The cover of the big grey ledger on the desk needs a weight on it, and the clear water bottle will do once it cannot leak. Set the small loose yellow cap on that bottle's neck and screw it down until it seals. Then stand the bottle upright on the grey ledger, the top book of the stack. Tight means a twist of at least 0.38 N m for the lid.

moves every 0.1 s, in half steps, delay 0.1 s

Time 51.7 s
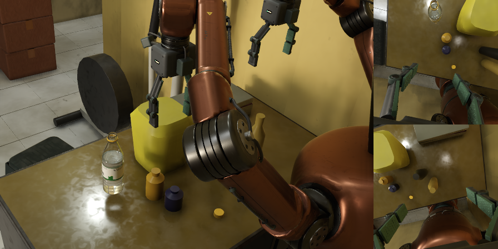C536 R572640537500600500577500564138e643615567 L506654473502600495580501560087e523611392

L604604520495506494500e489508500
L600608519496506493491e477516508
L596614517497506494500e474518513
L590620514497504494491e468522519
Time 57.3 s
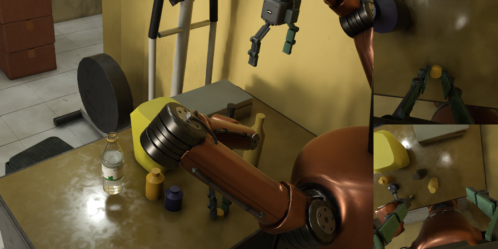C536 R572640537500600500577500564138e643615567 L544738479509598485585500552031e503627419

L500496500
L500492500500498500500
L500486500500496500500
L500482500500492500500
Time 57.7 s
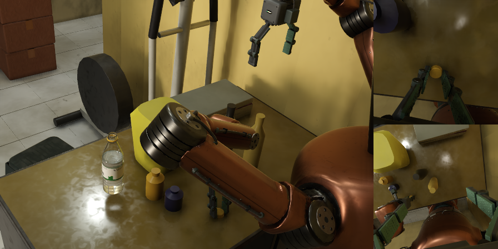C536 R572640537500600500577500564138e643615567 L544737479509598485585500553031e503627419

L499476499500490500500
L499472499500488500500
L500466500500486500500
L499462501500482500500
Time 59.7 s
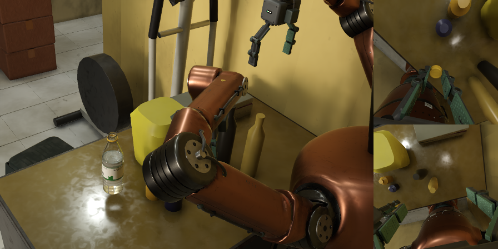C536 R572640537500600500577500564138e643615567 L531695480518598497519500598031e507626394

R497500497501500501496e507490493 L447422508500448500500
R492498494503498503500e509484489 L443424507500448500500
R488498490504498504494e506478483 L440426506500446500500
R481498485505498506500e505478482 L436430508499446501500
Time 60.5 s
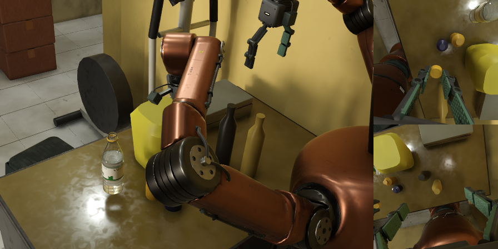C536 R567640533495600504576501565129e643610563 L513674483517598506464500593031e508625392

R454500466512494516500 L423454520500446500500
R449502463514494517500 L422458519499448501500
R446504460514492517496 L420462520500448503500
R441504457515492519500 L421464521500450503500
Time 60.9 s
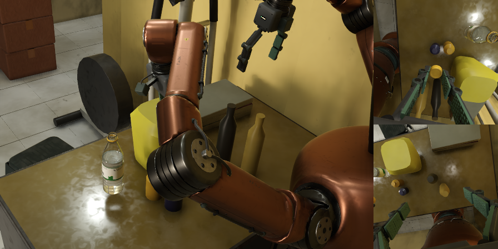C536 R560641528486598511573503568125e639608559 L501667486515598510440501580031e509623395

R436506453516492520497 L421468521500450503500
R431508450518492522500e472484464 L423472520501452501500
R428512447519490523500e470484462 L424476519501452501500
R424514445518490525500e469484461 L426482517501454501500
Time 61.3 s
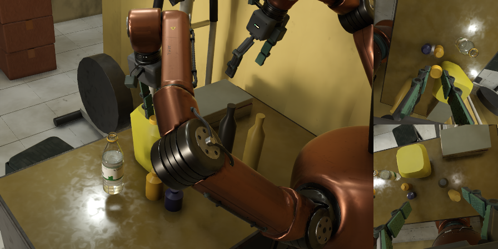C536 R550642521476595518570504571122e635606554 L489663489512598514421501562031e510621399

R421516445518488525496 L427486519500456500500
R417520446519488526500 L433490519500460500500
R415524448520488525497 L437492521499462501500
R414528446520488525500 L441496519500464503500
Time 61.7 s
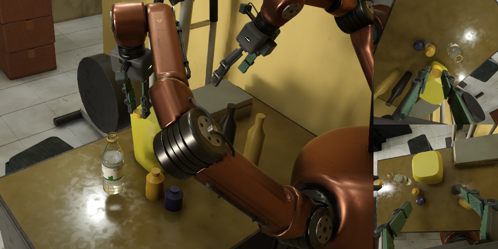C536 R536645512462588527564505576116e629604548 L477661493508598516409501541031e511619404

R413530445519490526500 L444494519500466503500
R416534445519490526500 L447498517501468501500
R414538446520490528497 L451500515501470501500
R414544446519488526500e455500449 L457502516501474501500
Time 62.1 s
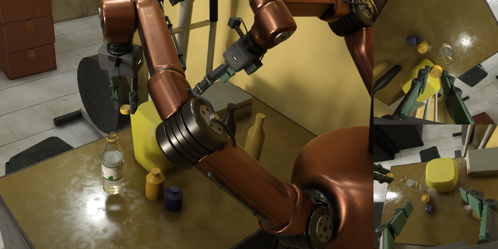C536 R524650504451581532561505579113e621604541 L470661495506598517404501527031e511617409

R414546446520488525500 L463502513501476501500
R417550449519488523500 L467500512500480500500
R421556453519490523496 L471500510500482500500
R422560458516490523500 L476502509499484501500
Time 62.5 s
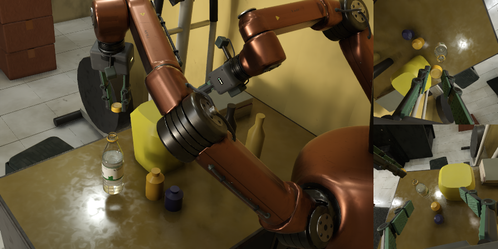C536 R512657496440571537555504583110e614605532 L464661497504598518401501516031e511617414

R425564461516490523497 L481502506499488501500
R429566465515490522500 L487500504500490503500
R433568469515490519500 L491500503501494501500
R437570474514492517500
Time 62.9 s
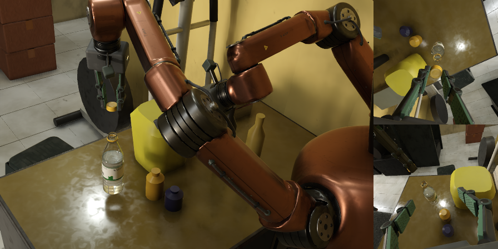C536 R500667491431560539551503586107e606609525 L462661498502598518400500510031e512616415

R443570480512492516496
R447570484511494515500
R452568487509494513500
R458566493508496512500
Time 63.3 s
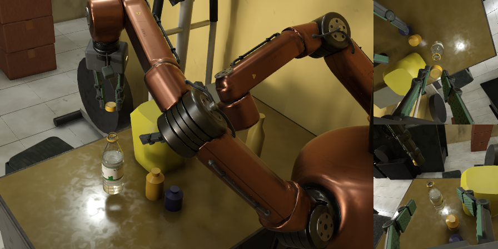C536 R492677488425553540548501588103e599614519 L461661498502598518400500509031e512616415

R463564496507496510496
R468560497505496509500
R473558501
R476554501503498503500
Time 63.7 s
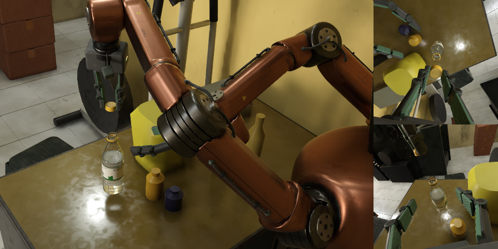C536 R486687487422548541546500589099e594619516 L461661498502598518400500509031e512616415

R480550502501500501497
R483544505
R487538504
R490532504
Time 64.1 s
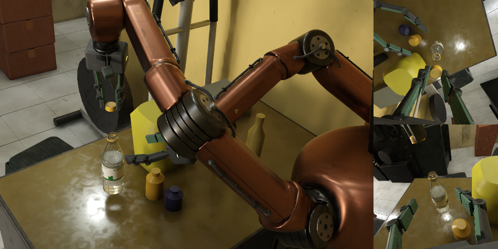C536 R483694488422547541546500589096e591623514 L461661498502598518400500509031e512616415

R491524505500498500496
R493518504
hold
R499506501500500500500
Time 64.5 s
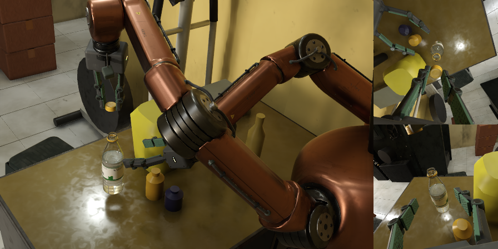C536 R482698489422547540546500589092e590626514 L461661498502598518400500509031e512617415

hold
hold
hold
hold
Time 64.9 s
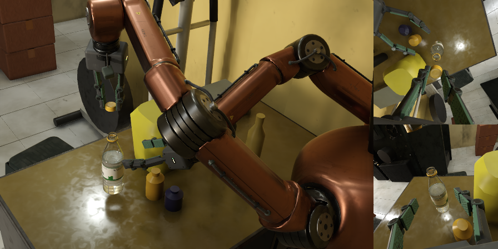C536 R482698489422547541546500589092e590626514 L461661498502598518400500509031e512617415

hold
L503498500
hold
hold
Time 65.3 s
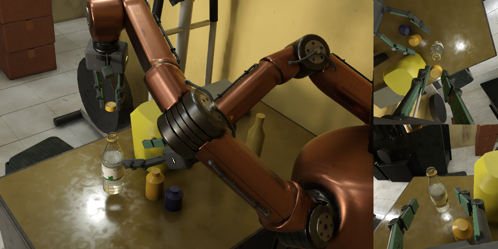C536 R482698489422547541546500589092e590626514 L461661498502598518400500509031e512616415

R500500500
R497502503
R494508505
R491512508500500500497
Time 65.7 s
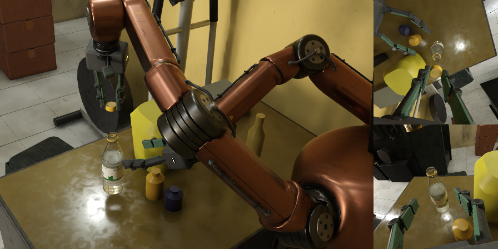C536 R481698489422547541546500589092e589626514 L462661498502598518400500509031e512616415

R485518511
R481522512
R475526518
R472530520
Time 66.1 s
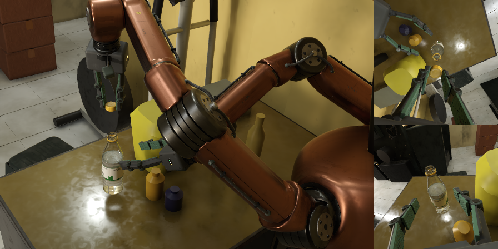C536 R479702491422547541546500589089e588629515 L462661498502598518400500509031e512616415

R468534522
R467536520
R464532520501500501497
R462530521
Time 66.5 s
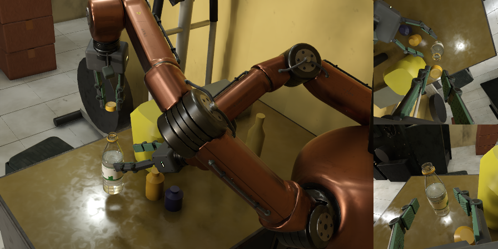C536 R473707494422547541546500589087e585634515 L462661498502598518400500509031e512616415

R461530520
R463528519
R465524519
R470520517499498501500
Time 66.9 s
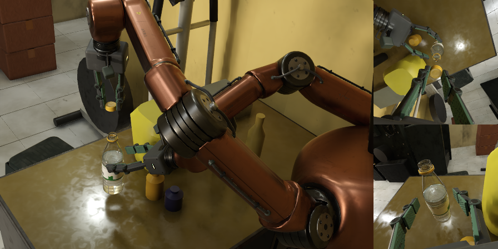C536 R468711497422547541546499589086e583640514 L462661498502598518400500509031e512616415

R474516516
R477514513499498501497
R483510508
R489506505
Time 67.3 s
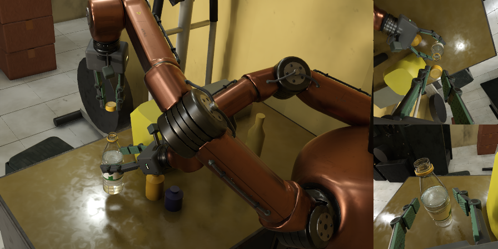C536 R464714499421547540546500589083e581644514 L462661498502598518400500509031e512616415

R493502504
hold
hold
hold
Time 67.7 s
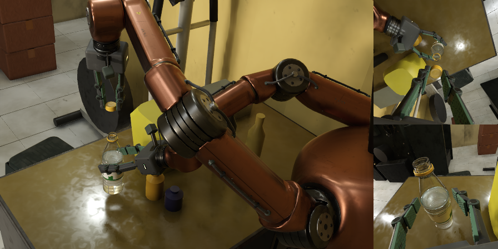C536 R463714499421547540546500589083e581645514 L462661498502598518400500509031e512616415

hold
hold
hold
R501500499500500500473
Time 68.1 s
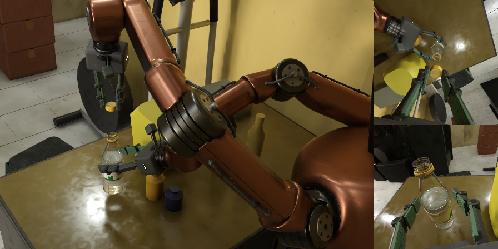C536 R463714499421547540546500589083e581645514 L462661498502598518400500509031e512616415

hold
hold
hold
hold
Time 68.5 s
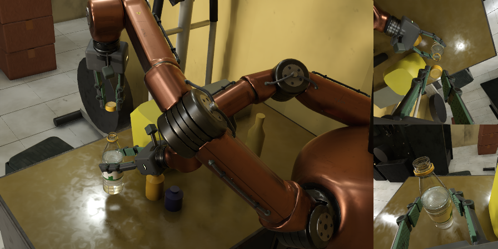C536 R463714499421547540546500589062e581645514 L462661498502598518400500509031e512616415

hold
hold
R500498500
hold
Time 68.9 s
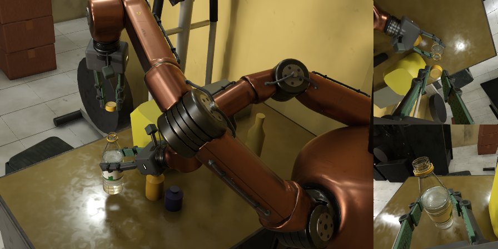C536 R463714499421547540546500589062e581645514 L462661498502598518400500509031e512616415

hold
L503500500
L503504500
L503512500
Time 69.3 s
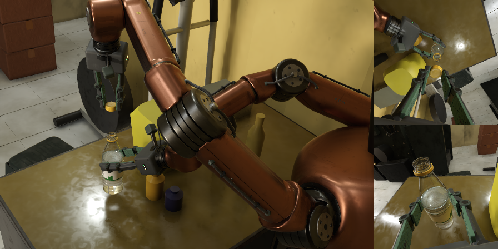C536 R463714499421547540546500589062e581645514 L462662498502598518400500509031e512616415

L501520501
L503528503
L503534503e489514491
Re500496492 L503538503
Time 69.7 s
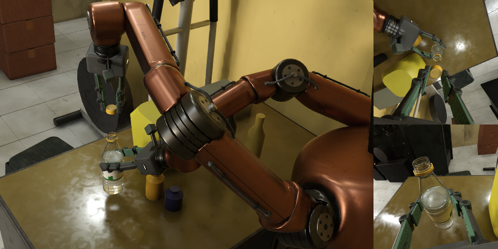C536 R463714499421547540546500589062e581645514 L462665498502598518400500509031e511617414

L501542501
L501544501
L501546501
L501546501
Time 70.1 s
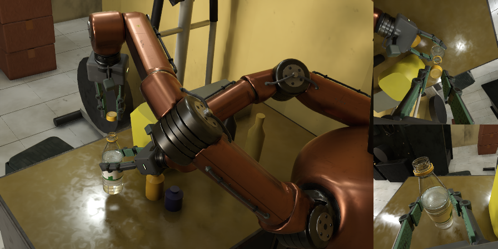C536 R463714499421547540545500589062e581644513 L462673499502598518400500509031e509619413

L501542501
L501536501
L501530501500500500500
L501524501
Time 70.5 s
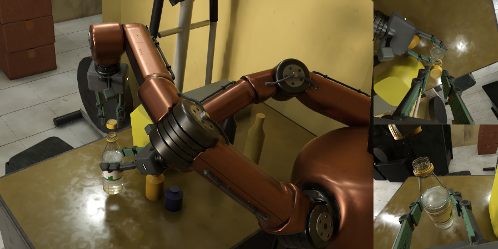C536 R463714499421547540545500589062e581644513 L462678499502598518400500509031e508621411

L501516501
L500510500
hold
hold
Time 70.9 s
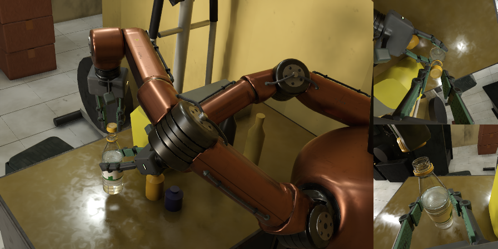C536 R463714499421547540546500589062e581644513 L462680499502598518400500509031e508621411

hold
hold
hold
L501504499
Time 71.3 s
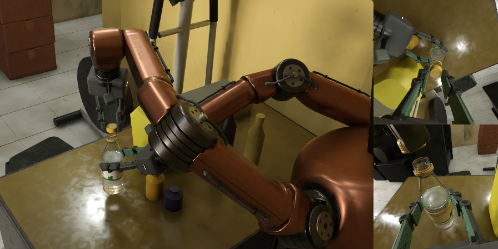C536 R463714499421547540546500589062e581644513 L462680499502598518400500509031e508621411

L501506499
L500510500
L501510501
L501510501
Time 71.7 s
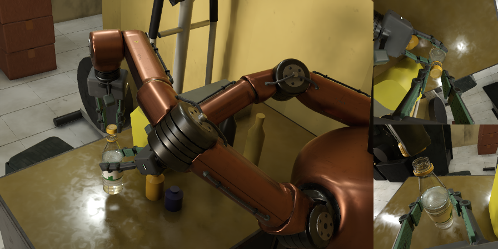C536 R463714499421547540546500589062e581644514 L462682499502598518400500509031e508621411

L503510500
L501510499
L501510499
L503508500
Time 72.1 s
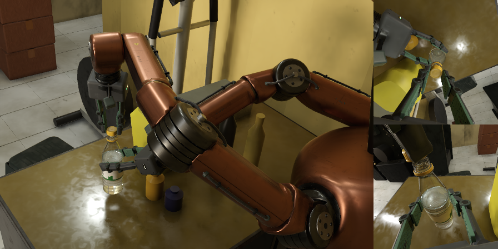C536 R463714499421547540546500589062e581644514 L462683499502598518400500509031e507622411

L503508500
L503506500
L501506499
L503504500
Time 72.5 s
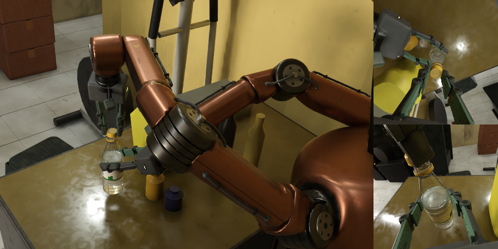C536 R463714499421547540546500589062e581644514 L462685499502598518400500509031e507622411

L501504501
L501504501
L500506500
L500500500
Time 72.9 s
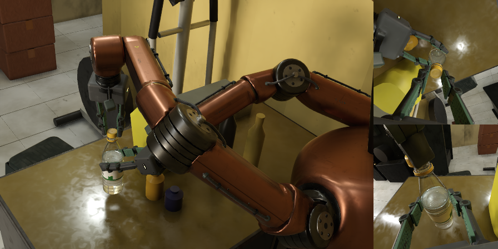C536 R463714499421547540546500589062e581644514 L462685499502598518400500509031e507622410

hold
hold
hold
hold
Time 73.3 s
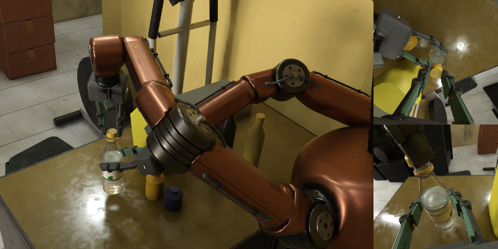C536 R463714499421547540546500589062e581644514 L462685499502598518400500509031e507622411

hold
hold
L501500501
hold
